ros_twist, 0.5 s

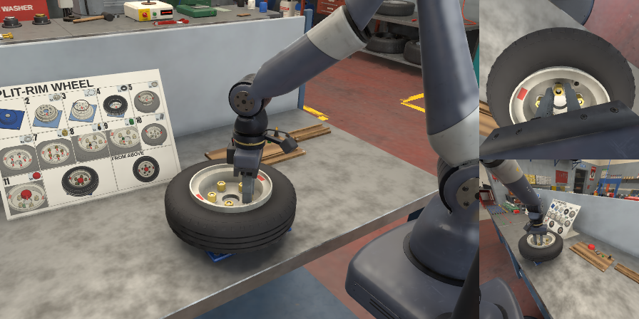R 392 234 89, 0 0 -100, -73 68 0, 23. Base. Camera -202 661 573, 73 -49 -48, -55 -83 2

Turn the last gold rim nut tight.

twist: {linear: {x: -0.001, y: -0.001, z: -0.002}, angular: {x: 0.01, y: 0.01, z: 0.85}}
gripper: {position: 0.023}
cmd_vel: {linear: {x: 0.000, y: 0.000}, angular: {z: 0.000}}
